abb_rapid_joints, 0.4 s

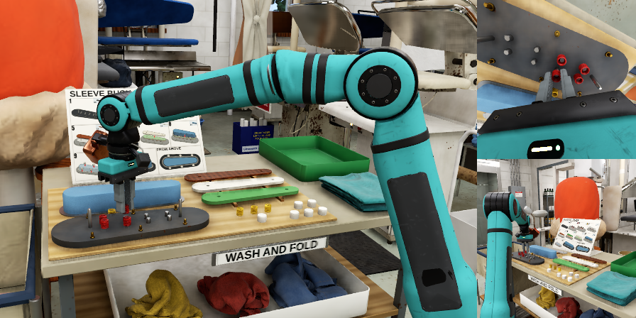R joints -18 16 90 0 74 13, 772 225 65, 0 0 -100, -8 100 0, 17. Base. Camera -37 863 490, 58 -76 -29, -79 -61 4
MoveAbsJ [-17.6,15.6,90.4,-0.1,74.0,13.0], vmax, fine, tool0;
g_MoveTo 17.0;
Set_base [0.0,0.0,0.0];

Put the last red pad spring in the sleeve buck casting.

MoveAbsJ [-17.7,15.5,91.5,-0.2,72.6,13.1], vmax, fine, tool0;
g_MoveTo 10.1;
